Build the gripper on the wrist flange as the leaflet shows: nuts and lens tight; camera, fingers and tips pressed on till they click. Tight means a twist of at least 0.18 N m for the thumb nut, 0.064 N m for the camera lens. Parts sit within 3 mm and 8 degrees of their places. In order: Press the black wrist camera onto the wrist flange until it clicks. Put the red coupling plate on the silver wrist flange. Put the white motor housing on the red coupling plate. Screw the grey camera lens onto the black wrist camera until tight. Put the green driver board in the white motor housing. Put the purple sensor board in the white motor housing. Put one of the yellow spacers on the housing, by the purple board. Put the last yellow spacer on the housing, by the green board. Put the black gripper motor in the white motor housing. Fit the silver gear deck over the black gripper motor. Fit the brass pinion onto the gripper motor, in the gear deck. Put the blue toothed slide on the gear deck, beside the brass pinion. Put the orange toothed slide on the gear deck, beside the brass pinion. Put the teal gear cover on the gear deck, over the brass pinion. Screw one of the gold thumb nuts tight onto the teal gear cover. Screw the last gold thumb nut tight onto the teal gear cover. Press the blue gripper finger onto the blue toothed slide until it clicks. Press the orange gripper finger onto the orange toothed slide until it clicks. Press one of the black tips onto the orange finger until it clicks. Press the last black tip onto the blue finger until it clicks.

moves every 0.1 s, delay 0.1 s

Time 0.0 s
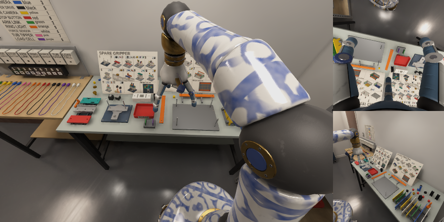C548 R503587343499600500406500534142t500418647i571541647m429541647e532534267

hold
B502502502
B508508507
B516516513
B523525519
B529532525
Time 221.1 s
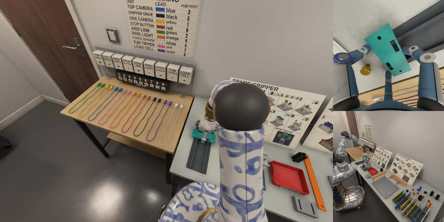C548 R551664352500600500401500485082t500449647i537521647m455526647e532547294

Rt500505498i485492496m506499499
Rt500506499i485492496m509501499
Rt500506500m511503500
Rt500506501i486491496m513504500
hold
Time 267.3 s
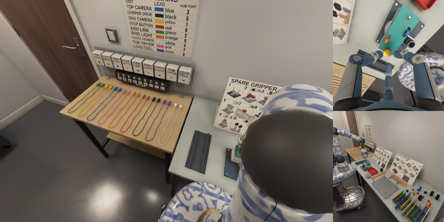C548 R583628317500600500465500406030t500477646i520511646m480512646e530533264

B498477500
B499471499
B498466499
B497462500
B497458500
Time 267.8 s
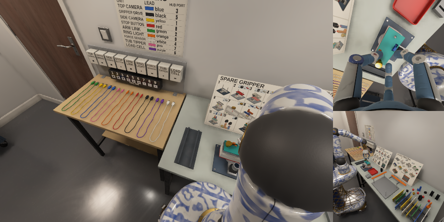C548 R583628317500600500465500406030t500477646i520511646m480512646e528534265

B497454499
B497451499
B497448500
B497445500
B496443499
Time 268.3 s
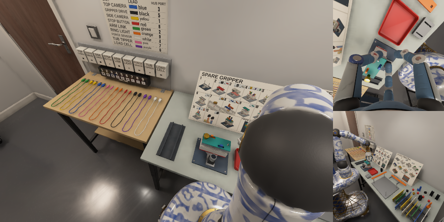C548 R583628317500600500465500406030t500477646i520511646m480512646e528534265

B496441499
B496440499
B496439500
B496439500
B497440499
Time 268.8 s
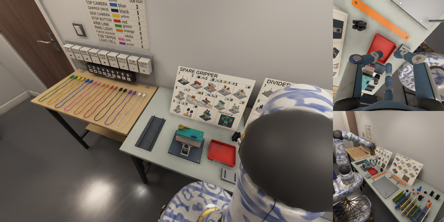C548 R583628317500600500465500406030t500477646i520511646m480512646e527534265

B497440499
B496442499
B496444499
B497446500
B497448500
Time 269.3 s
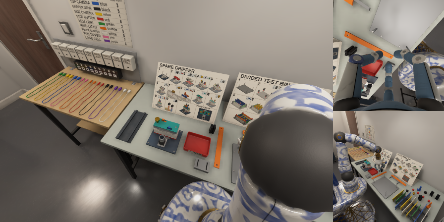C548 R583628318500600500465500406030t500477646i520511646m480512646e527534265

B497451499
B497456499
B497460500
B497464500
B498468500
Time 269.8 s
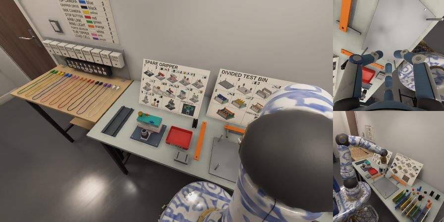C548 R583628317500600500465500406030t500477646i520511646m480512646e528534265

B499473500
B499478499
B499483499
B499489500
B499495500
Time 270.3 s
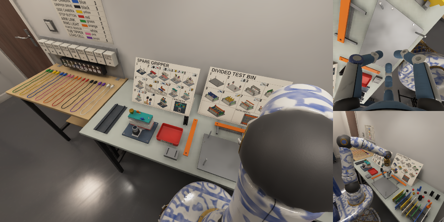C548 R583628318500600500465500406030t500477646i520511646m480512646e529534265

hold
hold
hold
R516500503t500496500i503503500m496502500
R533499507500498500500
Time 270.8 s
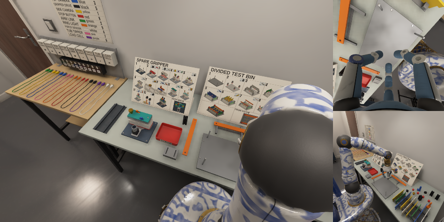C548 R586628318500600500465500406032t500476646i521512646m479512646e532534266

R546499510500490500500
R548499510500480500500
R543500508500471500500
R537500507501465500500
R533499506501462499500
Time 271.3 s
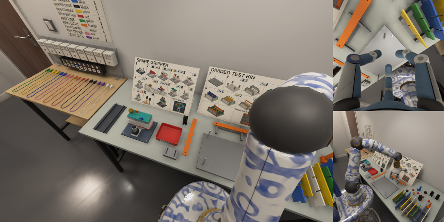C548 R607628322499600499498499400038t500473646i523514646m476514647e541538279

R530499506501461499500
R529500506501462500500
R529500506500462500500
R529500506500462500500
R528499506501463500500
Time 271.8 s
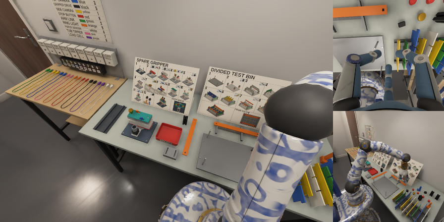C548 R623628325500600499565499424038t500473646i523514646m476514647e554542287

R529499505501463500500
R529500505500462499500
R529500506500462499500
R528499506500462500500
R529500505500462500500
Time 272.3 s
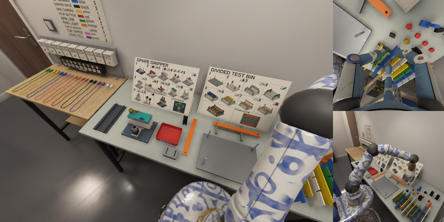C548 R639628329500600499599500485038t500473646i523514646m476514647e567548291

R529500505501463500500
R529501506501463500500
R528503506500462500500
R525509505500462500500
R521515504500463500500e520518504
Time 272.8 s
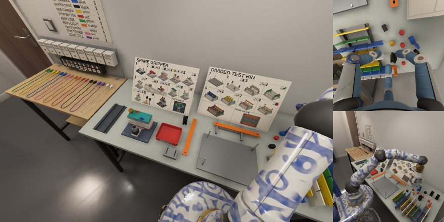C548 R655630332500600499580501560038t500473646i523514646m476514647e585559292

R514522503500462500500
R507529502500462500500
R503536500500464500500
R501542500500467500500
R500541500501477500500
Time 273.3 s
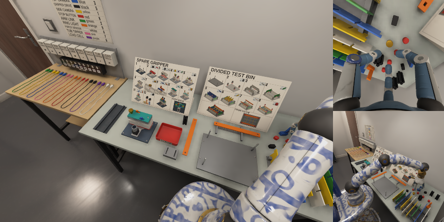C548 R660644333500600499530501595038t500473646i523514646m476514647e590564293

R500535499501489500500
R500521500500496499500
hold
hold
hold
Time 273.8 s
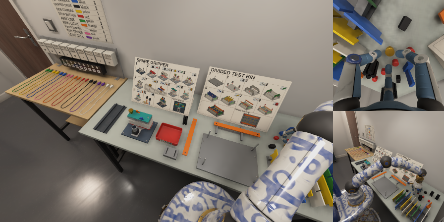C548 R660657333500600499514501599038t500473646i523514646m476514647e593567294

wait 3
R496501500
R493503500501499500500
R494508501
R498512500
R500512500
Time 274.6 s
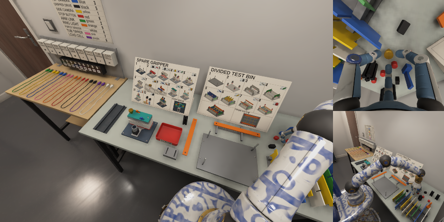C548 R658659333500600500513500599038t500473646i523514646m476514647e592566294

R500509500
R500505500
hold
hold
hold
hold
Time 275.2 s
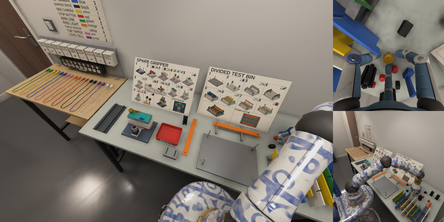C548 R658663333500600500513500599038t500473646i523514646m476514647e592568295

Rt500504500i496497500m505497500
Rt500510500i492495500m509494500
Rt500511500i491494500m510494500
Rt500501500i498499500m502499499
Rt500502498i495497497m506497496
Rt500506496i492495495m510494494
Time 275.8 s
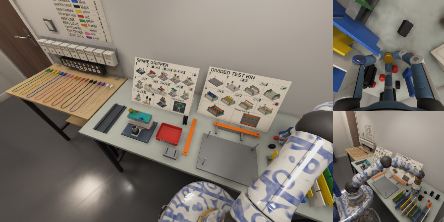C548 R658663333500600500513500599024t500480647i517510647m483510647e592568295

Rm509495496
Ri493497497m508495497
Rm507495497
hold
Rt500505498
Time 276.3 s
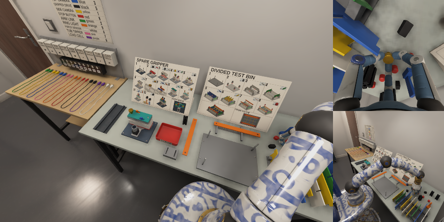C548 R658663333500600500513500599021t500481645i516509645m484509646e592568295

hold
R500498500
R500494500
R500487500
R500479500
R500475500
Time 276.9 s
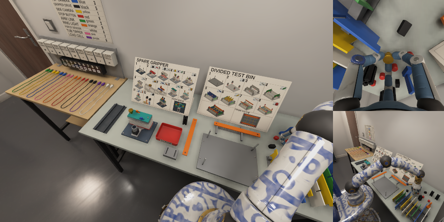C548 R658660333500600500513500599021t500481645i516509645m484509646e592567294

R500483499t500507497i492495496m509494495
R500494499t500508496i491494495m511493494
Rt500509496i490494495
hold
R500497500
